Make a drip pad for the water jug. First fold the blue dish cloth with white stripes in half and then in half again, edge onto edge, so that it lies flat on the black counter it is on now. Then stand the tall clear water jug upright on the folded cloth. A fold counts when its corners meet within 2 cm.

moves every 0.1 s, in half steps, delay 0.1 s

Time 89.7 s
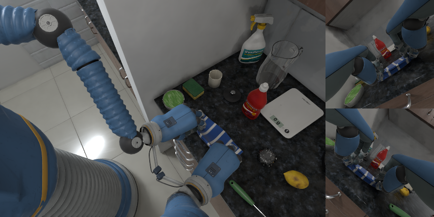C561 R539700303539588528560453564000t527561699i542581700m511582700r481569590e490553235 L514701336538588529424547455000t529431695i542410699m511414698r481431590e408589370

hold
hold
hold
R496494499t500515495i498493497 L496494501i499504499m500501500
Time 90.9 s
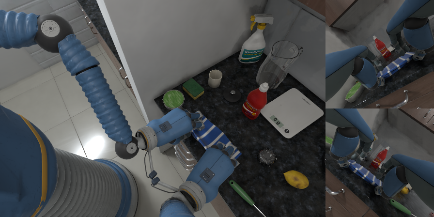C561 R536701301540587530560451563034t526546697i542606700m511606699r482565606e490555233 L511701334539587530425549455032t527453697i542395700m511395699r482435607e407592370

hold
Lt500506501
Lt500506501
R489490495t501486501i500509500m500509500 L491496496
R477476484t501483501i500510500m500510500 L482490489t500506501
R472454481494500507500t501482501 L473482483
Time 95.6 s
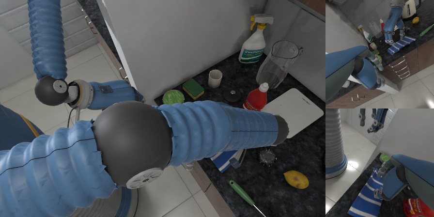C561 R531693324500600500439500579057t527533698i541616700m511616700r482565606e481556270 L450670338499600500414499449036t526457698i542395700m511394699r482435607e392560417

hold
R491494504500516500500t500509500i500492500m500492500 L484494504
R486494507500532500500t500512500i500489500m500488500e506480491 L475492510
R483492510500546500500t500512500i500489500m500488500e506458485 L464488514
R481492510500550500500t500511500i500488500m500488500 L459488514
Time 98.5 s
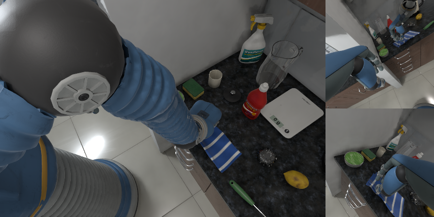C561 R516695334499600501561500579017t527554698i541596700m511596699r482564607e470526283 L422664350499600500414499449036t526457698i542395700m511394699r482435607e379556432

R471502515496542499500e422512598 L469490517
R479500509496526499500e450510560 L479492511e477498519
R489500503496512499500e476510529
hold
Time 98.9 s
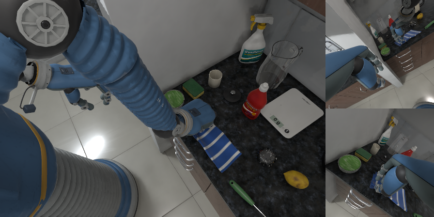C561 R512696337500600501579500562017t527554698i541596700m511596699r482564607e457526300 L417663353500600499414499449036t526457698i542395700m511394699r482435607e375554435

hold
R499496498
hold
hold
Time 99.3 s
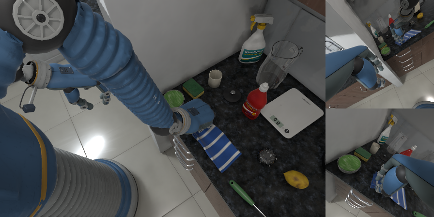C561 R512696337500600500580500560017t527554698i541596700m511596699r482564607e455527302 L417663353499600500414499449036t526457698i542395700m511394699r482435607e374555436

R497498497 L499498496
L500498494
hold
R499498496
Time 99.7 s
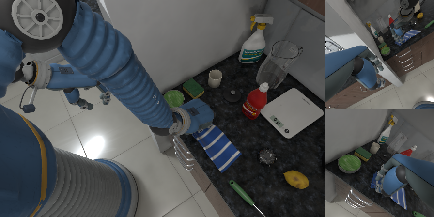C561 R512696337500600499580500561017t527554698i541596700m511596699r482564607e455527302 L417663353499600500414499449036t526457698i542395700m511394699r482435607e374555435

hold
hold
hold
R497512503
R496528507
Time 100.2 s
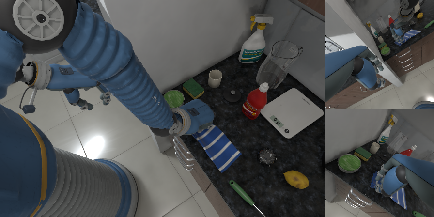C561 R512696337500600500580500561017t527554698i541596700m511596699r482564607e455527301 L417663353499600500414499449036t526457698i542395700m511394699r482435607e375555435

R496536507
R495534503
R498526501
R496522499e516536494
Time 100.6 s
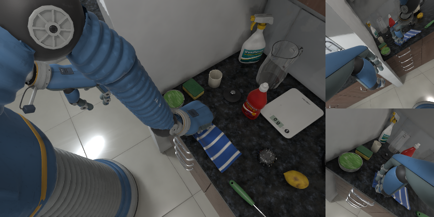C561 R512701338500600499579501561017t527554698i541596700m511596699r482564607e456531302 L417663353499600500414499449036t526457698i542395700m511394699r482435607e375555435

R496516499
hold
hold
hold
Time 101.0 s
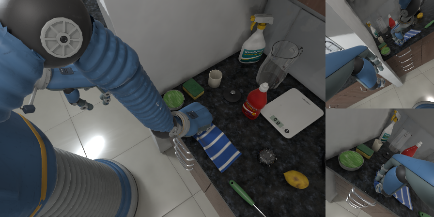C561 R511704338500600499579500561016t527554697i541596700m511596699r482564607e457534302 L417663353499600500414499449036t526457698i542395700m511394699r482435607e375555435

Ri501501500
hold
Rt500504500i500496500m500496500
hold
Ri500496500m500495500
Rt500503500i500495500m500495500
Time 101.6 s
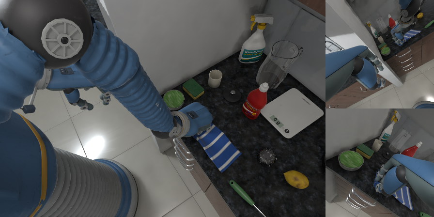C561 R511704338500600500580500561011t527556698i542593700m511594699r482564607e457534302 L417663353499600500414499449036t526457698i542395700m511394699r482435607e375555435

Rt500503500m500495500
Ri500495500m500495500
Rt499503500i500495500m500495500
Rt499503500i500495500m500495500
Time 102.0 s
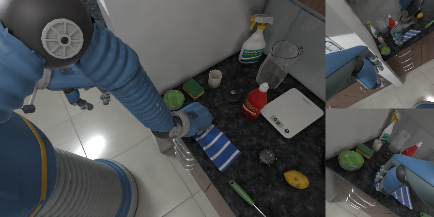C561 R511704338500600500580500561002t527560698i542588700m511588699r482564607e457534302 L417663353499600500414499449036t526457698i542395700m511394699r482435607e375555435

Rt500503500i500495500m500495500
Rt500504500i500495500m500495500
Rt500505500
Rt500501499i500498499m500498499
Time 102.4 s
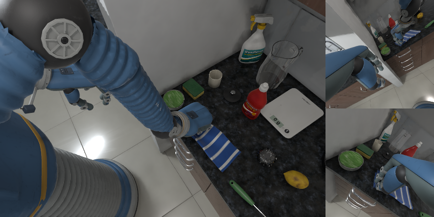C561 R511704338500600500580500561000t526561698i542582700m511583700r482564607e457534302 L417663353499600500414499449036t526457698i542395700m511394699r482435607e375555435

Rt501514495i498493497m499493496r500500498
Rt503527490i496487494m498487493r500500495
Rt504536486i495483493m498483491
Rr500500495
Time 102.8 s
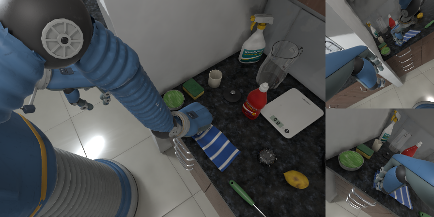C561 R511704338500600500580500561000t526561698i542581700m511581700r482564605e457534302 L417663353499600500414499449036t526457698i542395700m511394699r482435607e375555435

Rr500500495
hold
Rr500501496
Rr500501496
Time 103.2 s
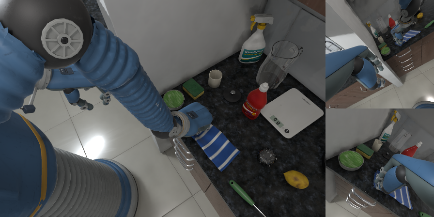C561 R511704338500600500580500561000t527562698i542581700m513581700r482565598e457534302 L417663353499600500414499449036t526457698i542395700m511394699r482435607e375555435

Rr500501496
Rr500501496
Rr500501497
R499496498t503531488i496485494m496485492r500502497
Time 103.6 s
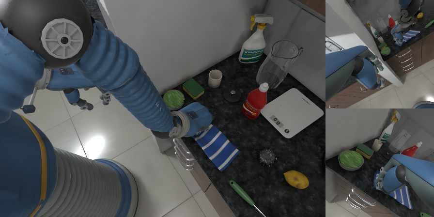C561 R511704338500600500580500561000t527562698i542581700m513581700r482566593e457534302 L417663353499600500414499449036t526457698i542395700m511394699r482435607e375555435

R499490498t502526491i496487495m496487494
R495484497t502523493i496489496m497489495r499502498
R489480493503500495500t502521493i497490496m499490495
R484480488508500492500t502519494m500491496e506498493
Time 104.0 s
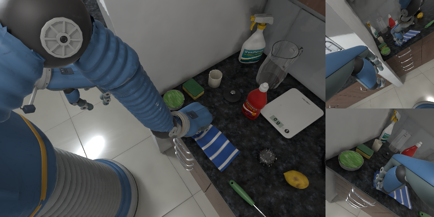C561 R511704338500600500580500561000t526562698i542581700m510580700r482568590e457534302 L417663353499600500414499449036t526457698i542395700m511394699r482435607e375555435

R480482483512500486500t502517494i498491496m500492495e511504490
R480486483512500486500i497491497m499492496e516506485
R485492486t501516495
Ri497491497
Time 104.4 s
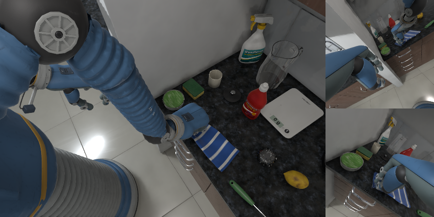C561 R509701336506600505579492560000t527562698i543582700m512581700r481569590e457532302 L417663353499600500414499449036t526457698i542395700m511394699r482435607e375555435

Rt501516495
Rt501516495m499493496
hold
Ri498492497
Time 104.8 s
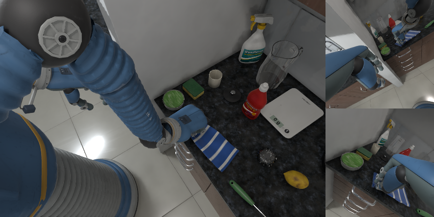C561 R508701336508599506579490560000t527562698i542581700m511581700r481569590e457533301 L417663353499600500414499449036t526457698i542395700m511394699r482435607e375555435

Rt501515495
hold
R499496498
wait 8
R497498497503500497500
R493500496509500488500e514530493
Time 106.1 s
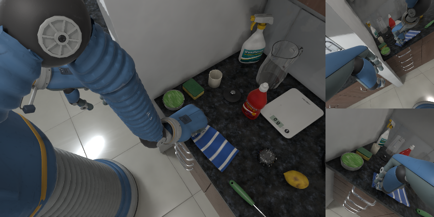C561 R508701335508599506579490560000t527562698i543581700m511581700r481569590e458532301 L417663353499600500414499449036t526457698i542395700m511394699r482435607e375555435

R488502491518500476500e524552487
R484504488525500465500e531574483
R484506483528500464500e534588480
R487504486521500472500e530576479
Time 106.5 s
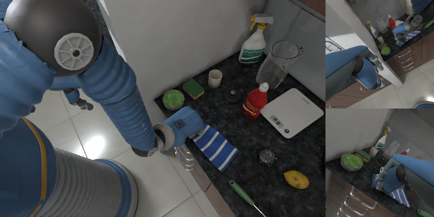C561 R508701335521597515577474559000t527562698i543581700m511581700r481569589e460537300 L417663353499600500414499449036t526457698i542395700m511394699r482435607e375555435

R492502490514500485500
R497500497m500493497
hold
hold
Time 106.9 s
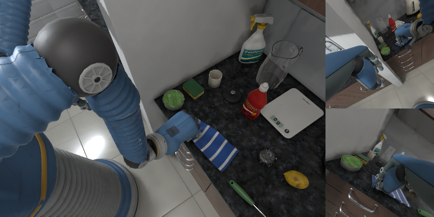C561 R507701334530593522574463556000t527562698i543581700m511581700r481569589e463546298 L417663353499600500414499449036t526457698i542395700m511394699r482435607e375555435

hold
hold
hold
R500498498
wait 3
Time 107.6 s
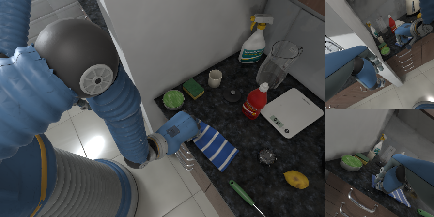C561 R507701334529593523574463556000t527562698i543581700m511581700r481569589e463546297 L417663353499600500414499449036t526457698i542395700m511394699r482435607e375555435

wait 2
Rt501514496i497494498m499495497r500500501
Rt500504497i499505500m500504498r501498506
Rt500491499i500516500m500517499r501498508
Rt500484500i500520500m500518500r501495512
Rt499483501i500518500m500519501r500497511
Rm500509501r500499508
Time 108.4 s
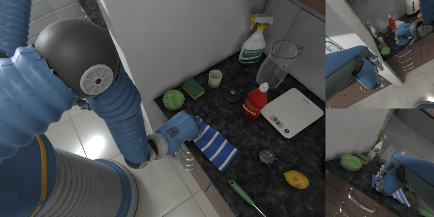C561 R507701334530593523574463556013t527555697i542594700m511594699r482566598e463546297 L417663353499600500414499449036t526457698i542395700m511394699r482435607e375555435

Rt500497500r500501504
hold
hold
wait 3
R500496498491500512500
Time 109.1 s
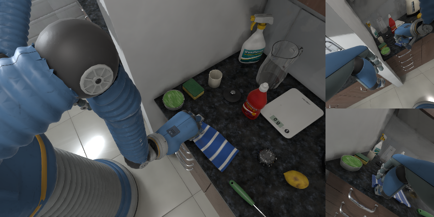C561 R507701334529593523574463556032t526546698i542604700m511603700r482565606e463546297 L417663353499600500414499449036t526457698i542395700m511394699r482435607e375555435

R500496500482500524500
R502494500473500534500
R500494500469500540500
R497492497470500538500
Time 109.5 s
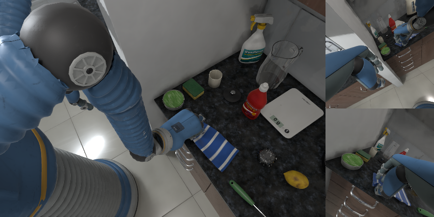C561 R507702334518598513578478559032t526546698i542604700m511603700r482565606e463540297 L417663353499600500414499449036t526457698i542395700m511394699r482435607e375555435

R495492497476500531500
R486492490483500520500
R481492485
R474494479
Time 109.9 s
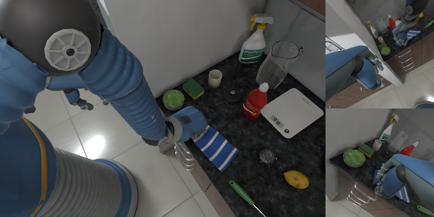C561 R505702333500600500580500561032t526546698i542604700m511603700r482565606e462530295 L417663353499600500414499449036t526457698i542395700m511394699r482435607e375555435

R474494479
R476498480
R476500480
R474500479
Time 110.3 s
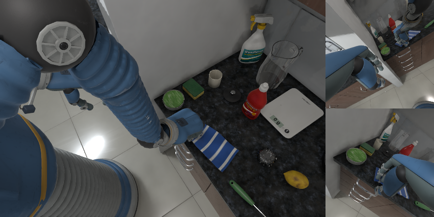C561 R501702330500600499580500561032t526546698i542604700m511603700r482565606e461529295 L417663353499600500414499449036t526457698i542395700m511394699r482435607e375555435

R474498481
hold
hold
R495498497
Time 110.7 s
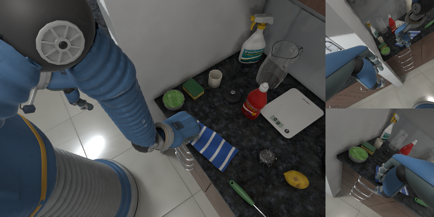C561 R498702327501600500580500561032t526546698i542604700m511603700r482565606e461528295 L417663353499600500414499449036t526457698i542395700m511394699r482435607e375555435

hold
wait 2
R502492500t500497500i500503499m500504500
R505486503t500488500i500512499m500512500
R508472508m500512500
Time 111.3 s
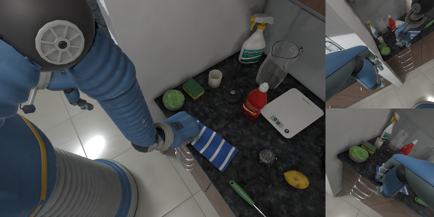C561 R498702327500600499580500561035t526544698i542605700m511605700r482565606e461528295 L417663353499600500414499449036t526457698i542395700m511394699r482435607e375555435

R511462507500498500500
R522454503500492500500
R533456498500482500500
R549466494500470502500
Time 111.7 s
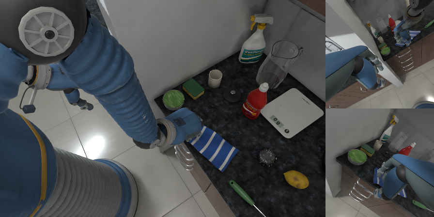C561 R500696328500600499578500562056t526534698i542616699m511616700r482565606e461524294 L417663353499600500414499449036t526457698i542395700m511394699r482435607e375555435

R562476491501462502500
R571484487501456502500
R574486486502456500500
R572488485502456500500
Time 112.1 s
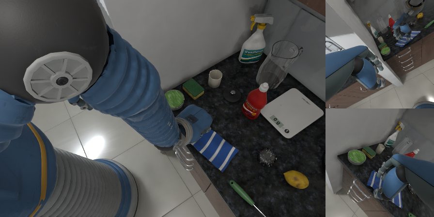C561 R510693328499600498564502577056t526534698i542616699m511616700r482565606e470521281 L417663353499600500414499449036t526457698i542395700m511394699r482435607e375555435

R570486485504458501500e585556325
R555488485504470499500e565552356
R536490486
hold
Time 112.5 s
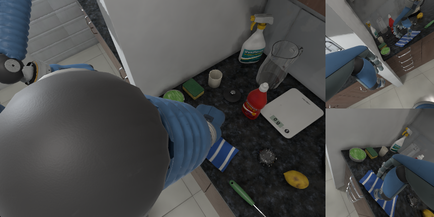C561 R520692326499600497545503589056t526534698i542616699m511616700r482565606e482526257 L417663353499600500414499449036t526457698i542395700m511394699r482435607e375555435

hold
R496496499502500499500
hold
hold
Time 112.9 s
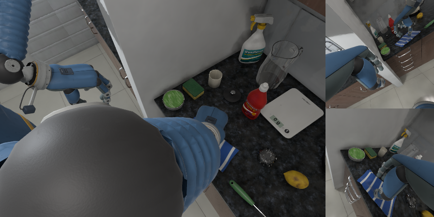C561 R521691325500600499544501590056t526534698i542616699m511616700r482565606e484528252 L417663353499600500414499449036t526457698i542395700m511394699r482435607e375555435

hold
R496498501500488500500
R493500502500478500500
R495502503500468500500
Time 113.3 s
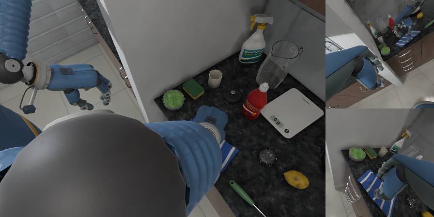C561 R521692325500600499542501591056t526534698i542616699m511616700r482565606e484528250 L417663353499600500414499449036t526457698i542395700m511394699r482435607e375555435

R502498499500468500500
R509494496502470499500
R515492491504470499500e514656338 Le497498503
R511492490504464499500e502656369
